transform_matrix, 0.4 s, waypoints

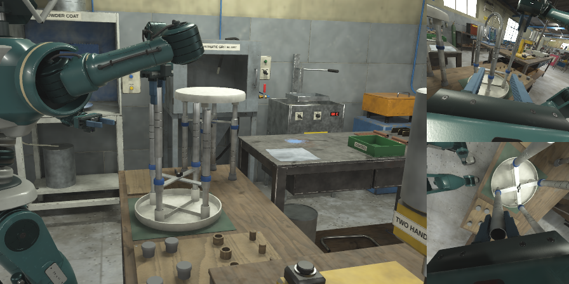R 392 -214 430, 0 0 -100, 99 12 0, 27. L 458 143 292, 12 -99 0, -99 -12 0, 56. Base. Camera -476 -1082 607, 78 58 -25, 60 -80 2
right matrix: -0.122 0.993 0.001 0.392 0.993 0.122 0.000 -0.214 0.000 0.001 -1.000 0.430; gripper: 0.027
left matrix: -0.003 -0.993 0.120 0.458 0.000 -0.120 -0.993 0.143 1.000 -0.003 0.000 0.292; gripper: 0.056
base: 0.000 0.000 0.000

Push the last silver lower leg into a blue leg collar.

right matrix: -0.123 0.992 -0.001 0.392 0.992 0.123 -0.001 -0.214 -0.001 -0.001 -1.000 0.426; gripper: 0.000
left matrix: -0.003 -0.993 0.120 0.458 0.000 -0.120 -0.993 0.143 1.000 -0.003 0.001 0.292
